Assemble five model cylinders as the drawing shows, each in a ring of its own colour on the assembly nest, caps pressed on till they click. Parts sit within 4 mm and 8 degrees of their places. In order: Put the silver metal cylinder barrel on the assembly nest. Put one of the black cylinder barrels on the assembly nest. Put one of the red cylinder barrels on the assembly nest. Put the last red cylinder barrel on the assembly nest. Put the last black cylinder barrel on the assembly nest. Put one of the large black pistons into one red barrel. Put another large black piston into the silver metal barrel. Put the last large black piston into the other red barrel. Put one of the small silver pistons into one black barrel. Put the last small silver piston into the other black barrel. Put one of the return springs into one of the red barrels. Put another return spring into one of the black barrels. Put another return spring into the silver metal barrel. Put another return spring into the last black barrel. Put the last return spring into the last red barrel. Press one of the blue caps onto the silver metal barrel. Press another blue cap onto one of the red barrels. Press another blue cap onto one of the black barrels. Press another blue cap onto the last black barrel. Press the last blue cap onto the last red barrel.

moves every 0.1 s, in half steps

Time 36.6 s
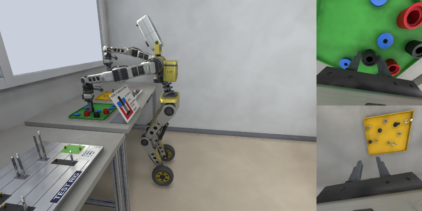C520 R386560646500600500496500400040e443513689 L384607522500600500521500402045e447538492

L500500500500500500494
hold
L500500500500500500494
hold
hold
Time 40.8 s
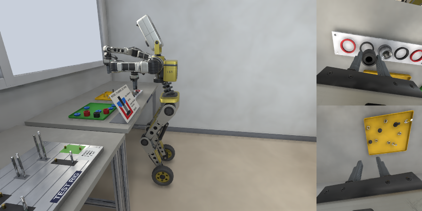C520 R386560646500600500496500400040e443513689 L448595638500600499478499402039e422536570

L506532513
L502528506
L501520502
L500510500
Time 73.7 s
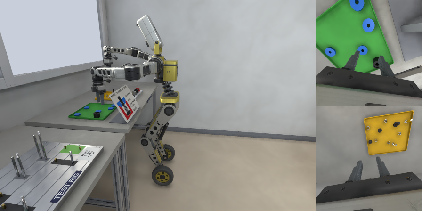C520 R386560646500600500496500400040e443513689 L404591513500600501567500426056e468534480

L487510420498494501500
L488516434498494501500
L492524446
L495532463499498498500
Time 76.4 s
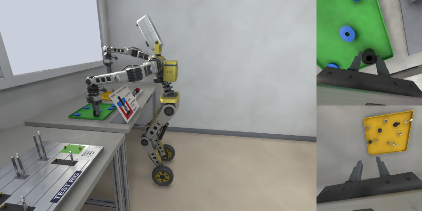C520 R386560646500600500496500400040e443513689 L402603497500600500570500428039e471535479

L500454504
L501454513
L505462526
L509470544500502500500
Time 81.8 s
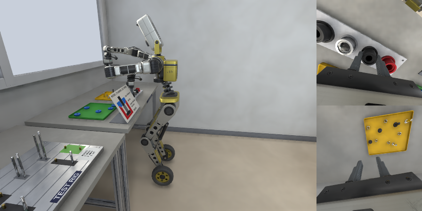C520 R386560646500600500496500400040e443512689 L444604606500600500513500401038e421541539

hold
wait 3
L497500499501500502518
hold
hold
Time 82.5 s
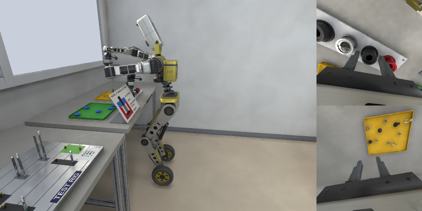C520 R386560646500600500496500400040e443512689 L444604606500600500513500401056e421541538

hold
L500498500
L500492500
L500484500
L501480502
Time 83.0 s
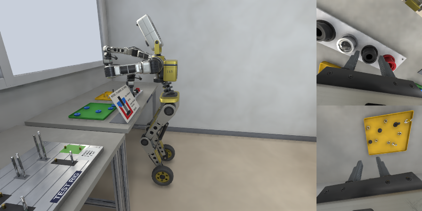C520 R386560646500600500496500400040e443512689 L444602606500600500513500401056e421540538

L501478502
L500482500
L500486500
hold
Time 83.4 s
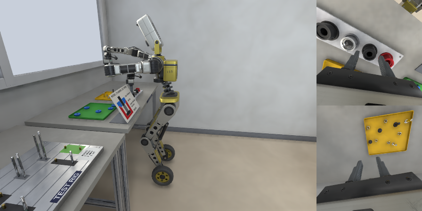C520 R386560646500600500496500400040e443512689 L444598607500600500513500401056e421538538

hold
R500500500500500500486 L499500498
R502506499 L495494492
R502510499 L489486483500498500500
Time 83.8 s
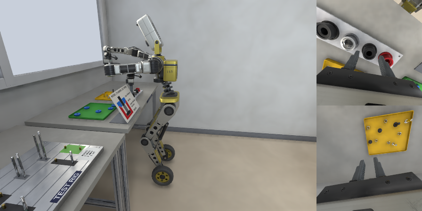C520 R386560646500600500496500400026e443513689 L444597606500600500513500401056e421538538

R503512498 L480482472500496500500
R503514498 L472480461500494500500
R505520497 L464482447500490500500
R505524497 L455484436500488500496
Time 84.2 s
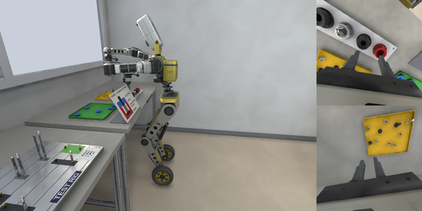C520 R387563645500600500496500400026e443514690 L438593598500600500517500402056e423535527

R507526496 L449488431499484498500
R507526496 L446494427499480498500
R508532497 L445498426498478501500
R510536496 L447500425498478501500
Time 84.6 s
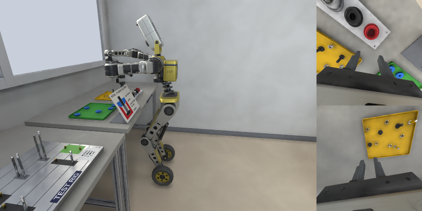C520 R388570644500600500496500400026e443517691 L427591582500600500531500405052e431534510

R510538494 L448500426498480501500
R508538495 L450500425500480500500
R508538497 L452500421500482500500
R508536497 L455498419500484500500e543492456
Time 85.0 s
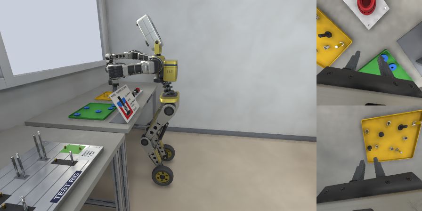C520 R390578643500600500496500400026e443520693 L416591566500600500545500410052e441534498

R507536496 L460498419498484501500
R505536497 L462500418498486501500
R503534498 L465500416500490500500
R502530499 L468500413500492500500
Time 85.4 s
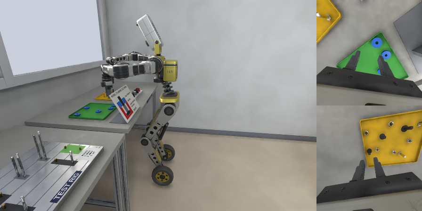C520 R391586643500600500496500400026e442524693 L408591547500600500553500415052e450533489

R503528498 L471502414498492501500
R503528498 L472504416498492501500
R502524499 L474506422500494500500
R500520500 L475508431500494500500
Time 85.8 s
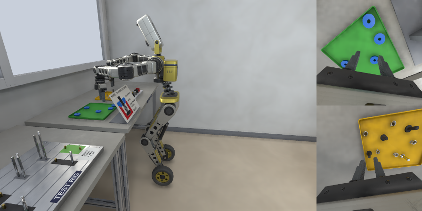C520 R392591642500600500496500400026e442527693 L402592529500600500558500418052e458534484

R500518500 L479516442
R500518500 L483522451498496501500
R500514500 L488528467
R500510500 L493532481500498500500
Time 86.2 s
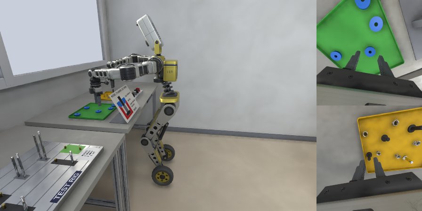C520 R392595642500600500496500400026e442529693 L398596519500600500560500420052e460535483

R500510500 L496528490
R500510500 L498520497
L500510500
hold
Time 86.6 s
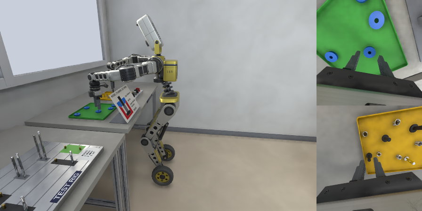C520 R392597642500600500496500400026e442529693 L398601518500600500560500420052e460536483

hold
hold
R498506501
R497512502
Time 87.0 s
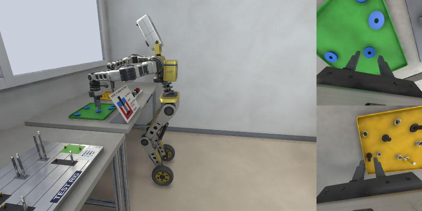C520 R392598643500600500496500400026e442530693 L398601518500600500560500420052e460536483

R497518502
R498520501
R500518500
R500512500
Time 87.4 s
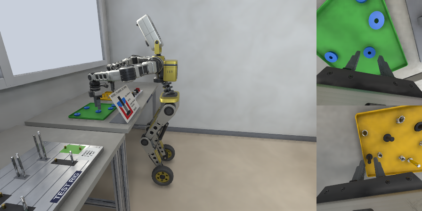C520 R391601643500600500496500400026e442532692 L398601518500600500560500420052e460536483

R500506500
hold
hold
R500500500500500500495
hold
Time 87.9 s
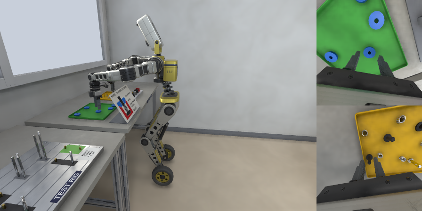C520 R391602643500600500496500400024e441532692 L398601518500600500560500420052e460536483

R500500500500500500495
R500500500500500500495
R500500500500500500495
R500500500500500500495
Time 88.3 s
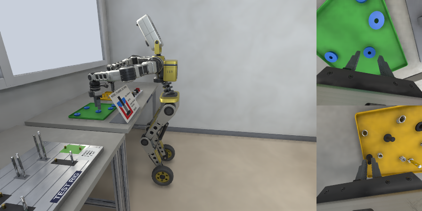C520 R391602643500600500496500400014e441532692 L398601518500600500560500420052e460536483

R500500500500500500496
R500500500500500500497
hold
hold
R500500500500500500497
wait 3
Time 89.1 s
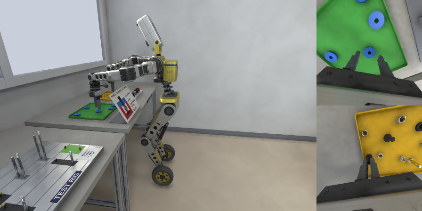C520 R391602643500600500496500400009e441532692 L398601518500600500560500420052e460536483

R500488500
R502474499
R503460501e502474503
R504452502
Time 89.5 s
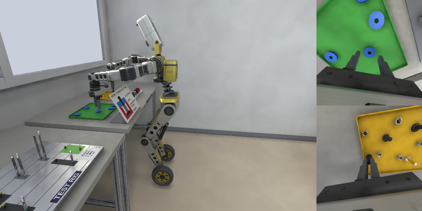C520 R392597643500600500496500400009e442529693 L398601518500600500560500420052e460535483

R512450504
R525456505
R543462508
R560472512
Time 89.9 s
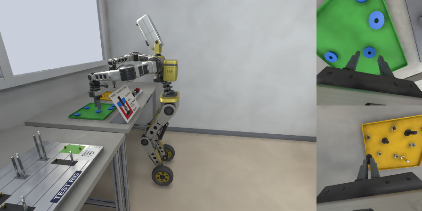C520 R397587644499600500496500400009e445524697 L398601518500600500560500420052e460535483

R575484516499500498500
R586490519
R592496517
R592500517e545490547
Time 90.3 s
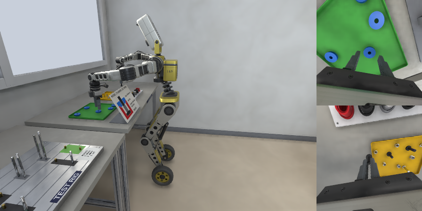C520 R415585648500600500496500400009e453522709 L398601518500600500560500420052e460535483

R592500517
R590500518
R585502517
R579504516
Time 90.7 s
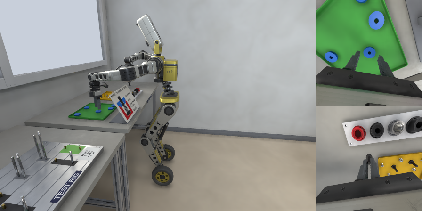C520 R434585652499600500496500400009e463521717 L398601518500600500560500420052e460536483

R572506516
R564508514
R550512511
R538516507e519502514
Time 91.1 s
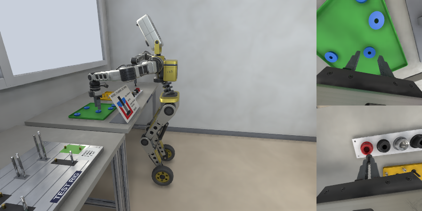C520 R447586655500600500496500400009e470523723 L398601518500600500560500420052e460536483

R524518504
R512516504
R506510501
hold
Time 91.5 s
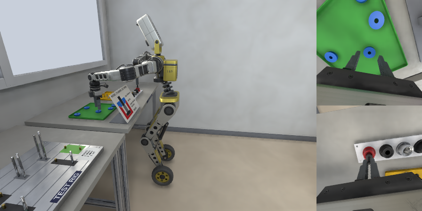C520 R451590656500600500496500400009e471524724 L398601518500600500561500420052e460535483

hold
hold
R500502500
R501506502
R503510501
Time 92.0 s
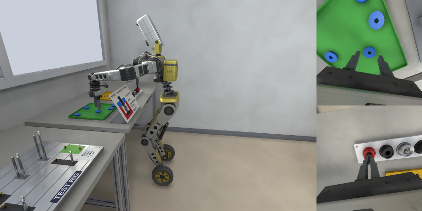C520 R451590656500600500496500400009e471524724 L398601518500600500560500420052e460535483

R501510502
R500510500
R500510500
R500510500
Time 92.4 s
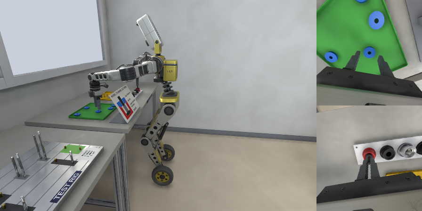C520 R451593656500600500496500400009e471525724 L398601518500600500560500420052e460535483

hold
R500504500
R500506500
R500506500
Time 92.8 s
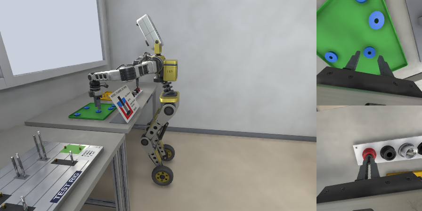C520 R451594656500600500496500400009e471526724 L398601518500600500560500420052e460535483

R500506500
R500506500
R500508500
R500510500
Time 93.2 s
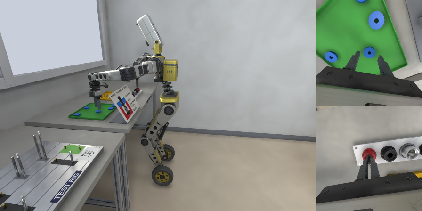C520 R451595656500600500496500400009e471527724 L398601518500600500560500420052e460535483

R500510500
R500510500
R500510500
R500508500
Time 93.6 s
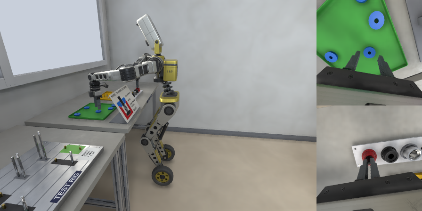C520 R451598656500600500496500400009e470528724 L398601518500600500560500420052e460535483

R501506502
R501504502
R500502500
R500504500
R500504500
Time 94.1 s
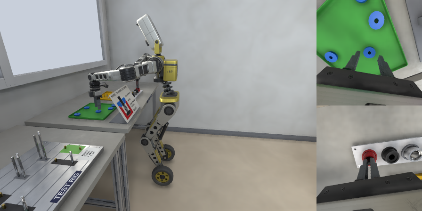C520 R451598656500600500496500400009e470528724 L398601518500600500560500420052e460535483

R500500500
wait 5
R500500500500500500517
hold
hold
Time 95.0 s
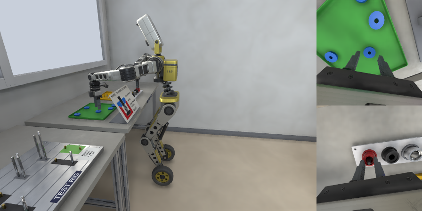C520 R451598656500600500496500400026e470528724 L398601518500600500560500420052e460535483

hold
hold
R500490500
R500480500
R500478500
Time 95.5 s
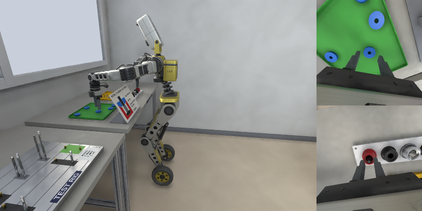C520 R451596656500600500496500400026e471527724 L398601518500600500560500420052e460535483

R500482500
R500488500
hold
hold
hold
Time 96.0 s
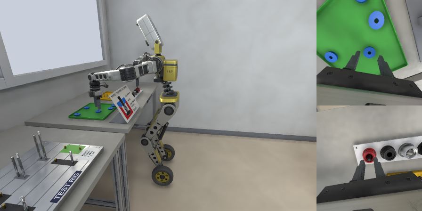C520 R451594656500600500496500400026e471526724 L398601518500600500560500420052e460535483

R491496494
R480492487
R465490479
R452490474
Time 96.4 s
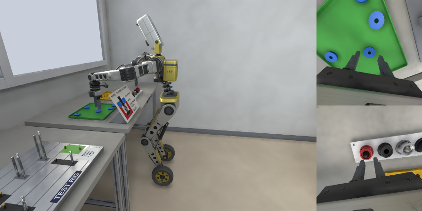C520 R447592653500600500496500400026e467525722 L398601518500600500560500420052e460535483

R440490465500498500500
R430492457500496500500
R423494454498496501500
R419496452498496501500e447492444
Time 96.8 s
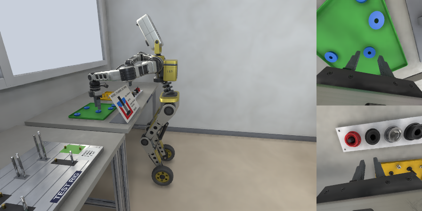C520 R432590645500600500498500400026e456525712 L398601518500600500560500420052e460535483

R419498452500496500500
R419500452501494502500
R424502456
R431504459498496501500
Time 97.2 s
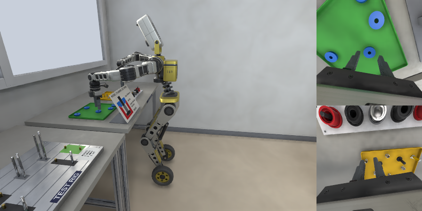C520 R415590634501600500501500400026e445524699 L398601518500600500560500420052e460536483

R440508462498496501500
R449512469
R460518478501498502500
R471522485
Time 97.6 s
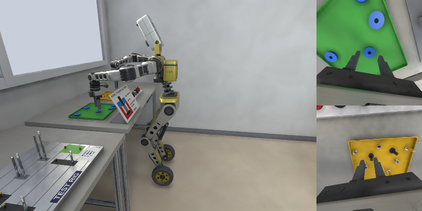C520 R404593627501600500503500400026e440527689 L398601518500600500560500420052e460536483

R486522493
R496518498
R500512500
hold
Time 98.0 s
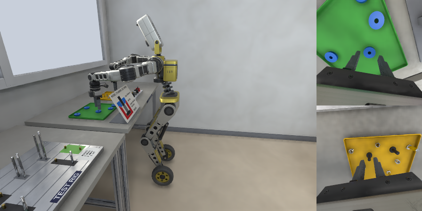C520 R402597626500600500504500400026e439529687 L398601518500600500560500420052e460536483

hold
hold
R500506500
R502514499
R502520499
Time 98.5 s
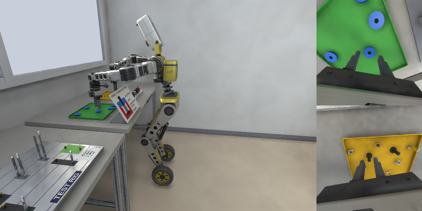C520 R403598626500600500503500400026e439530687 L398601518500600500560500420052e460536483

R500518500
R498516501
R500512500
R500508500
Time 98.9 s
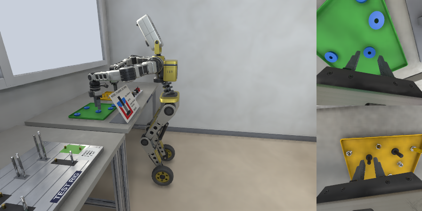C520 R403602626500600500503500400026e439532686 L398601518500600500560500420052e460536483

hold
hold
R500498500500500500495
hold
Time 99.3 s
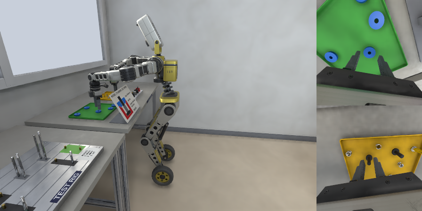C520 R403602626500600500503500400024e439532686 L398601518500600500560500420052e460536483

R500500500498500501495
R500500500500500500495
R500500500500500500495
R500500500500500500495
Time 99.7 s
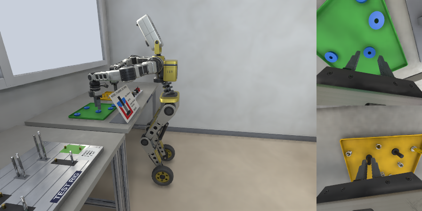C520 R403602626500600500504500400014e439532686 L398601518500600500560500420052e460536483

R500500500500500500496
R500500500500500500497
hold
R500500500500500500497
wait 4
R500490500
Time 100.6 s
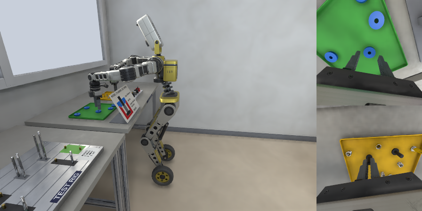C520 R403602626500600500504500400009e439532687 L398601518500600500560500420052e460536483

R500476500
R500460500
R502452499
R509450499
